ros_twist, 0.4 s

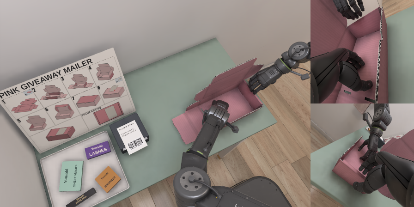R 529 -87 862, 0 11 -99, -3 99 11, 29, tips 13 18 104, 18 61 105, 3 60 105, -11 61 102, -23 62 92. L 518 88 795, -3 -2 -100, -62 79 0, 42, tips 13 -13 104, 18 -68 105, 3 -68 104, -10 -69 102, -24 -71 91. Base. Camera 296 489 1738, 38 -17 -91, -43 -90 0

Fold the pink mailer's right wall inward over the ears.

right_twist: {linear: {x: -0.002, y: -0.002, z: -0.033}, angular: {x: 0.00, y: 0.00, z: 0.00}}
right_gripper: {position: 0.030}
right_thumb: {thumb_x: 0.000, thumb_y: 0.000, thumb_z: 0.000}
right_index: {index_x: 0.000, index_y: 0.000, index_z: 0.000}
right_middle: {middle_x: 0.000, middle_y: 0.000, middle_z: 0.000}
right_ring: {ring_x: 0.000, ring_y: 0.000, ring_z: 0.000}
right_little: {little_x: 0.000, little_y: 0.000, little_z: 0.000}
left_twist: {linear: {x: -0.001, y: 0.000, z: 0.001}, angular: {x: 0.00, y: 0.00, z: 0.00}}
left_gripper: {position: 0.044}
left_thumb: {thumb_x: 0.000, thumb_y: 0.000, thumb_z: 0.000}
left_index: {index_x: 0.000, index_y: 0.000, index_z: 0.000}
left_middle: {middle_x: 0.000, middle_y: 0.000, middle_z: 0.000}
left_ring: {ring_x: 0.000, ring_y: 0.000, ring_z: 0.000}
left_little: {little_x: 0.000, little_y: 0.000, little_z: 0.000}
cmd_vel: {linear: {x: 0.000, y: 0.000}, angular: {z: 0.000}}
